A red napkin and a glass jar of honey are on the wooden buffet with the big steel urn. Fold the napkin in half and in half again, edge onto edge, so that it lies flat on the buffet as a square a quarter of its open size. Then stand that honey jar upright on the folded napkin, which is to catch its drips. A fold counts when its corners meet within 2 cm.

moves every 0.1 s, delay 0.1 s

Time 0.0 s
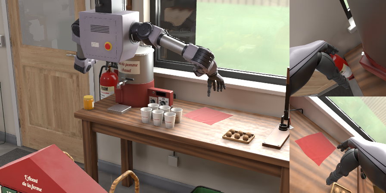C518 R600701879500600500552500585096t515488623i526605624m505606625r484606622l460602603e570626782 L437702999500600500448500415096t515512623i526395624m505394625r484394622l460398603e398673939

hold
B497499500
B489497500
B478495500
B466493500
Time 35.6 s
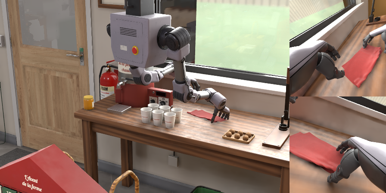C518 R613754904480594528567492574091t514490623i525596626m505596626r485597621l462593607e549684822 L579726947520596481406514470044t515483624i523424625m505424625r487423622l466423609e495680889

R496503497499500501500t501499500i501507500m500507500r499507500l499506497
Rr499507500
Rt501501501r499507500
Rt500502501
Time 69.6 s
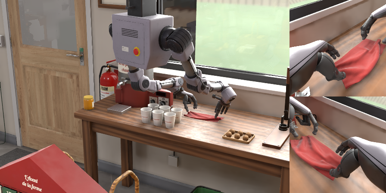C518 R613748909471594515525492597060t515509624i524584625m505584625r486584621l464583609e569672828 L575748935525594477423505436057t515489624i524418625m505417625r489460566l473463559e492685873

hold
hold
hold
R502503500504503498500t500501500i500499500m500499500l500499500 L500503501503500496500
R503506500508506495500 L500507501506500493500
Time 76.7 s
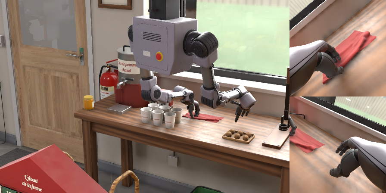C518 R639741879479594528532479592058t515510625i524583625m505583625r486583621l464584609e585681791 L578754915510599501434508426022t515472624i522434625m505435625r489460567l473462559e507688836

L498500497t500497500i500504500m500504500
L498500497t500497500i500504500m500505500
L498499498t500497500i500504500m500504500
L498499498t500497500i500504500m500505500
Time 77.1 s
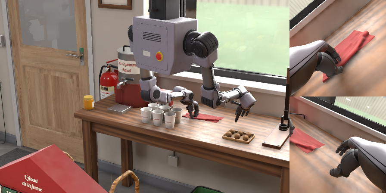C518 R639741879479594528532479592058t515510625i524583625m505583625r486583621l464584609e585681791 L577754914510599501434507426014t515469624i522438625m505441625r489460567l473462560e506689835

L498500498t500497500i500504500m500505500
L498500498t500497500i500504500m500505500
L498500498t500497500i500504500m500505500
L499499499t500497500i500504500m500505500
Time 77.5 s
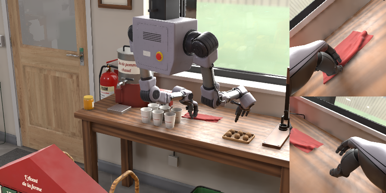C518 R639741879479594528532479592058t515510625i524583625m505583625r486583621l464584609e585681791 L576754913510599501434508426006t515465624i521443625m505446625r489460567l473462560e505689834

L499497499t500497500i500504500m500505499
L499493499t500496500i500505500m500505499
L499490497i500505500m500503500
L499489497t500496500i500505499
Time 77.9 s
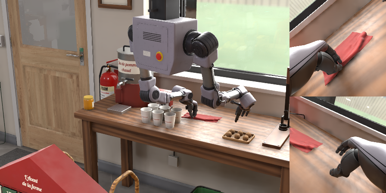C518 R639741879479594528532479592058t515510625i524583625m505583625r486583621l464584609e585681791 L576751912510599501434507426000t515463624i521448626m505452626r489460567l473462560e505689833

L499492498t500495500i500505499
Lt500494500
Lt500494498i500503499m500504498
Lt502479492i499511496m500510494r500500498l500500498
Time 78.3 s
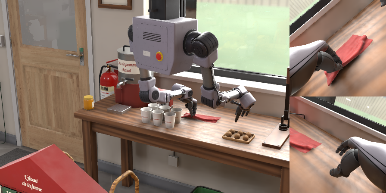C518 R639741879479594528532479592058t515510625i524583625m505583625r486583621l464584609e585681791 L575749912510599501434508426000t515462626i521449626m505451626r489460567l473462560e504689832

Lt504467484i498518492m500517490r500500497
Lt506460478i498522489m500519487l500500497
Lr500500497
Lt506461479r500500497l500500498
Ll500500498
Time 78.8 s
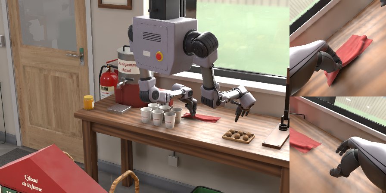C518 R639741879479594528532479592058t515510625i524583625m505583625r486583621l464584609e585681791 L575749912510599501434507426000t514460625i521450626m505454625r489460563l473462557e505689832

Lr500500497l500500498
Ll500500498
Lr500499497l500499498
Lr500499497l500499498
Ll500499498
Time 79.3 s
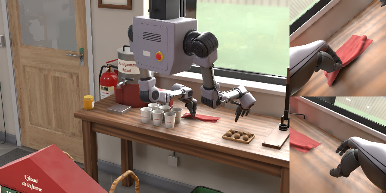C518 R639741879479594528532479592058t515510625i524583625m505583625r486583621l464584609e585681791 L575749912510599501434507426000t514460625i521450626m505454625r488459558l473462553e504689832

Lr500499498
Ll500499499
Lr500498499l500499499
hold
Ll500499499
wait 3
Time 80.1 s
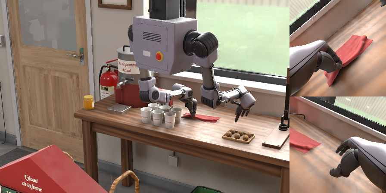C518 R639741879479594528532479592058t515510625i524583625m505583625r486583621l464584609e585681791 L575749912510599501434507426000t513460625i521451625m505453625r488457556l472460551e504689832

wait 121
L499502498
L498505497
L498507496
L498508496t507462479i498520490m500518488
Lt505472486i499513494m500511492r500501502l500501502
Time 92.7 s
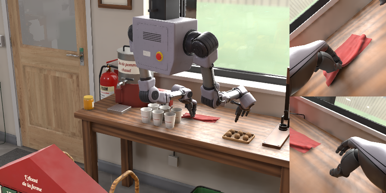C518 R639742879479594528532479592058t515510625i524583625m505583625r486583621l464584609e585681791 L575751910510599501434507426000t513460625i521451625m505453625r488457556l472460551e504689831

L499502499t503491496i500499499m500497498r500503506l501502505
Lt502505500i501490501m500488500r500502506l500501506
Lt502508500i501486501m500488500r500502507l500500506
Lt501510500i501490499m500489500r500501506l500501504
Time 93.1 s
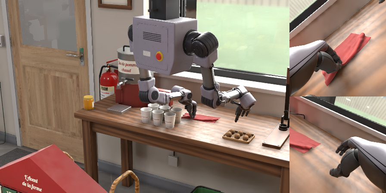C518 R639741879479594528532479592058t515510625i524583625m505583625r486583621l464584609e585681791 L574752910510599501434507426005t515462624i521442626m505443625r489459562l473461557e504689831

Lt500505500i500496499m500496500l500501503
Lt500501500i500501499
Lt500502500i500499500m500498500
L498498497
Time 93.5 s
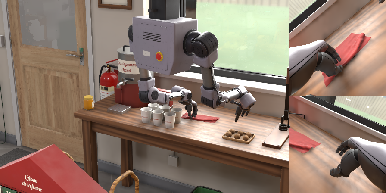C518 R639741879479594528532479592058t515510625i524583625m505583625r486583621l464584609e585681791 L574752910510599501434507426014t515468624i522438625m505438625r489460566l473462560e504689831

L497495494
L496491493t500504500i500496500m500497500
L497487495i500497500
L499479499t500506500i501495500m500495500
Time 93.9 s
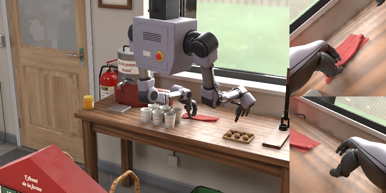C518 R639742879479594528532479592058t515510625i524583625m505583625r486583621l464584609e585681791 L573748907510599501434508425023t515472624i522434625m505434625r489460566l473462560e502689827

L502471504t500502500i500498500m500498500
L507467511t500504500i500495500m500495500
L510467516i500498500m500498500
L513471521t500505500i500495500m500495500
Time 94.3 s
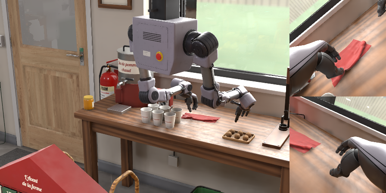C518 R640741879479594528532479592058t515510625i524583625m505583625r486583621l464584609e585681791 L576735912511599501434508425032t515476624i523430625m505430625r489460566l473462560e505688829

L513480521t500507500i501494500m500494500
L508489514
L503496505
hold
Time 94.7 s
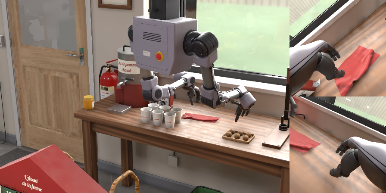C518 R640741879479594528532479592058t515510625i524583625m505583625r486583621l464584609e585681791 L579730917510599501434507426043t515482624i523424625m505424625r489460566l473462560e509688835

Lm500499500
hold
L501502499500504500500
L501503498501509501500t500499500
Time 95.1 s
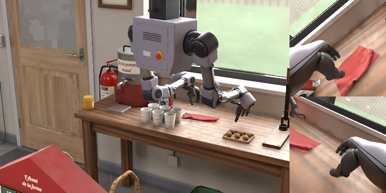C518 R639741879479594528532479592058t515510625i524583625m505583625r486583621l464584609e585681791 L579731917510599501432507427044t515483624i523424625m505424625r489460566l473462560e509688835

L502505497501514501500
L503506497501518501500
L503507496501520501500
L503507496501520501500m500501500
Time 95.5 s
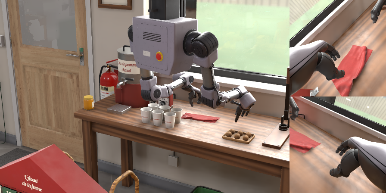C518 R639741879479594528532479592058t515510625i524583625m505583625r486583621l464584609e585681791 L580733915508600500417507445043t515482624i523424625m505423625r489460566l473462560e506688839

L504507496501519501500t500496500i500501500m500502500r500500499l500500499
L504507496501520501500t500500501m500501500l500501500
L503508496501520502500
L503507496501520501500
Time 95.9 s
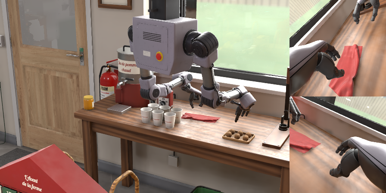C518 R639741879479594528532479592058t515510625i524583625m505583625r486583621l464584609e585681791 L581736913506600500405506471042t515481625i523425625m505425625r489460566l473463559e506688845

L504507496501519501500
L503508496501519501500
L504508496501520502500
L503507496501520502500t500499499l500499500
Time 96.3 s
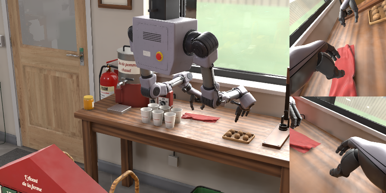C518 R639742879479594528532479592058t515510625i524583625m505583625r486583621l464584609e585681791 L583740912504600500400504498042t515482625i523425625m505425625r489460566l473463560e507687851

L504507496501520501500
L503507496501519501500i500501500m500501500
L503507496501519501500t500496500
L503506496501518501500t500500501
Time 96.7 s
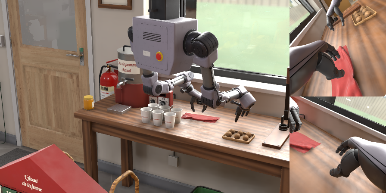C518 R639742879479594528532479592058t515510625i524583625m505583625r486583621l464584609e585681791 L584743910503600501404502526040t515480624i523425625m505425625r489460566l473462560e511685856

L503505497500513501500t500498500m500501500
L502503498500509501500t500502500m500500501
L501502498
hold
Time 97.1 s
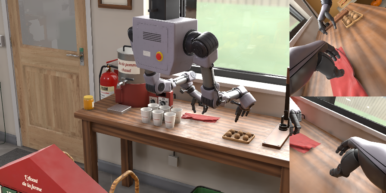C518 R639741879479594528532479592058t515510625i524583625m505583625r486583621l464584609e585681791 L585744909502600501408501540040t515480624i523426625m505426626r489460566l473462560e514684859

hold
Lm500500499
L500501500
L501510500
L502518500
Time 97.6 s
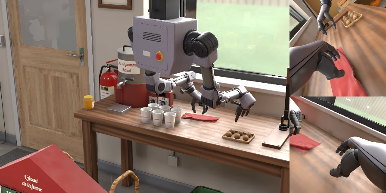C518 R639741879479594528532479592058t515510625i524583625m505583625r486583621l464584609e585681791 L585746909502600501408501540040t515481624i523426625m505426625r489460566l473462560e514684859

L502521499
L501518500
L501514500
L500510501
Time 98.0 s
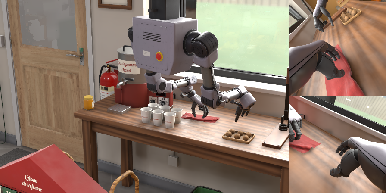C518 R639741878479594528532479592058t515510625i524583625m505583625r486583621l464584609e585681791 L585753909502600501408501540040t515481624i523426625m505426625r489460566l473462560e516683861

L500506500
hold
hold
hold
L500502499500501501500
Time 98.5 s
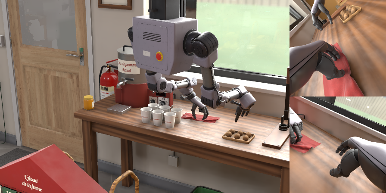C518 R639742879479594528532479592058t515510625i524583625m505583625r486583621l464584609e585681791 L585755909502600501408501540040t515481624i523426625m505426625r489460566l473462560e516683861

L499503498t500499500m500501500
L498503499t500496500i500501500
L497503499t501485497i500506499m500506498r500499498l500500498
L496503500t502472493i499513498m500512497r500500497
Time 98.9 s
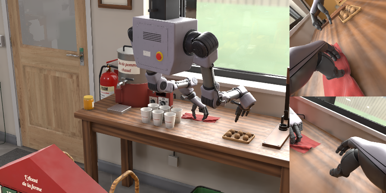C518 R639741879479594528532479592058t515510625i524583625m505583625r486583621l464584609e585681791 L585755909501600501409500540035t515477624i523427625m505427624r489460565l473462559e517682861

L496503500t504464487i499518496m500517494r500500497l500500497
L495503501t503473489i499516496m500515495r500500497
L496502501t502484493i499512497m500511497r500500497l500500498
L496501501500500500500t501490496r500500497l500500498
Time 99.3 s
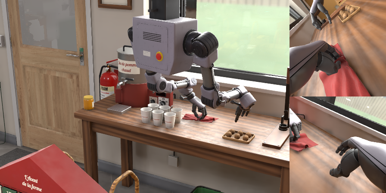C518 R640741879479594528532479592058t515510625i524583625m505583625r486583621l464584609e585681791 L584755909501600501409501540000t517452617i522438623m505441621r489460561l473462556e516683861

L496501501t501489496i499512497m500508498r500499497l500500498
L495502501i499513496m500509497r500499497l500500498
L495502501t501487495m500509497l500499498
L495502501500500500500i499514496m500510497r500499498l500499498
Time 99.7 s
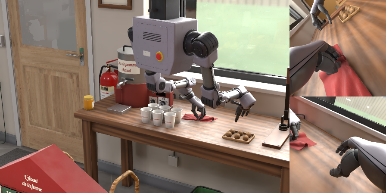C518 R640741879479594528532479592058t515510625i524583625m505583625r486583621l464584609e585681791 L583755910502600501409501540000t517453619i522439624m505442623r488459558l473462554e515683861

L495502501t501484492i499516495m500511495l500499498
L495503501500500500500t502481490i499518494m500513494r500499499l500499498
L495503501t502480489i498519493m500514493r500499499
L495503501500500500500t502479489l500499499
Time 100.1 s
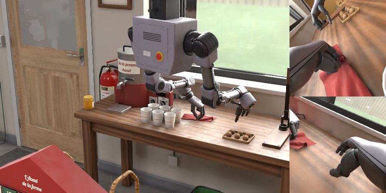C518 R640741879479594528532479592058t515510625i524583625m505583625r486583621l464584609e585681791 L582755910503600501409502540000t517453619i522439625m505443623r488458556l472460551e513683862

L495503501m500514493
Lt502478488i498520492
L497503500
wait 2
L497502500t502481490i498518493m500513493r500500501l500500501
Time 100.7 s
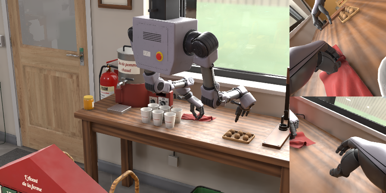C518 R640741879479594528532479592058t515510625i524583625m505583625r486583621l464584609e585681791 L581755911503600501409502540000t517453619i522439625m505444624r488457556l472460551e513683862

L497501499t500494497i499511496m500506497r500501504l500501504
L498500499t498512504i500500499m500495501r500503507l501502506
L499498500t497514505i500500501r500501506l500501506
L500493500t497519505i500495501m500491502r500501506l500501505
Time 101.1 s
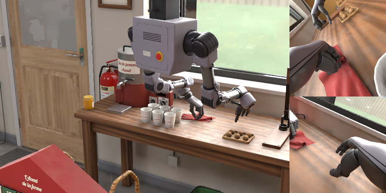C518 R639742878479594528532479592058t515510625i524583625m505583625r486583621l464584609e585681791 L581754910502600501409502540006t516461623i522440625m505441624r489460562l473462556e512684862

L501487501t499509502i500497501m500497501r500500504l500501503
L502481505t500506500i500496499m500496500
L505474511t500499500i500500499m500501500
L507472517t500502500i500497500m500497500
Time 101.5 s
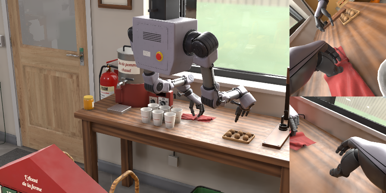C518 R639742878479594528532479592058t515510625i524583625m505583625r486583621l464584609e585681791 L582747912502600501409502540020t515471624i522436625m505436625r489460566l473463559e512683862

L508475518t500505500i501494500m500494500
L505484512t500508500i501492501m500492500
L502494504m500494500
Li500497500
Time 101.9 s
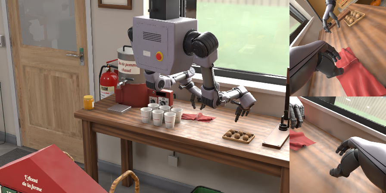C518 R639741879479594528532479592058t515510625i524583625m505583625r486583621l464584609e585681791 L584740917502600501409502540035t515478625i523428626m505428625r489460566l473463559e514682866

hold
L501502500t500498500i500503500m500502500
L502511501500499500500t500495499i500502500m500501500
L503520501500498500500t501490498i500504499m500503499r500500499l500500499
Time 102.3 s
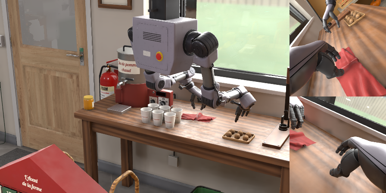C518 R639741879479594528532479592058t515510625i524583625m505583625r486583621l464584609e585681791 L584741917502600501408502540032t515477624i523430625m505429625r489460566l473463559e514681867

L502523501t500499500i500501500m500500501r500500501l500500501
L502520501501499500500m500501500l500500501
L501519501r500500501
L500517500
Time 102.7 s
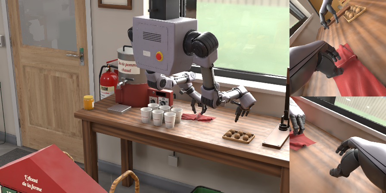C518 R639741879479594528532479592058t515510625i524583625m505583625r486583621l464584609e585681791 L585751918502600501408501538030t515475624i522431625m505430625r489460566l473463560e517680868

L500514500l500500499
L500510500
L500506500
hold
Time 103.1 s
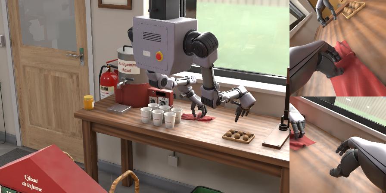C518 R639741879479594528532479592058t515510625i524583625m505583625r486583621l464584609e585681791 L585755918502600502408501538030t515475624i522431625m505430625r489460566l473463559e518679869

hold
L499503499499500501500
Lt500498500i500502500m500501500
L498503499t500497500
Lt501489498i500505499m500504499r500500498l500500499
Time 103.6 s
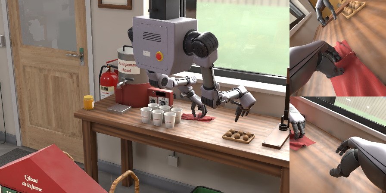C518 R640741879479594528532479592058t515510625i524583625m505583625r486583621l464584609e585681791 L585755918501600501408501538029t515475624i522432625m505431625r489460566l473463559e518679869

Lt501482495i499509497m500508497r500500497l500500497
L499503498t502479493i499511497m500510497
Lt502482493i499510497m500510497r500500497
Lt501490497r500500497l500500498
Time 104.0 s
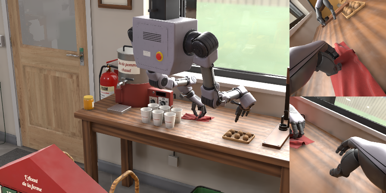C518 R640741879479594528532479592058t515510625i524583625m505583625r486583621l464584609e585681791 L585755918501600501408501538000t516455619i522441623m505441622r489460563l473463556e518679869

Lt501488495i499508498m500507498l500500498
Li499509498r500500497l500500498
Lt502483492i499513496m500508497l500499498
Lt502484493i499513496r500499497l500499498
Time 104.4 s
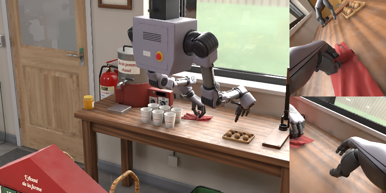C518 R639741879479594528532479592058t515510625i524583625m505583625r486583621l464584609e585681791 L585755918501600501408501538000t516455619i522441624m505445622r489460560l473462554e518679869

L499502500500500499500t503479490i499515495m500509496r500499497l500499498
Li499516494m500510496l500499498
Lt503477488i499517493m500511495r500499498
Li499518493l500499499
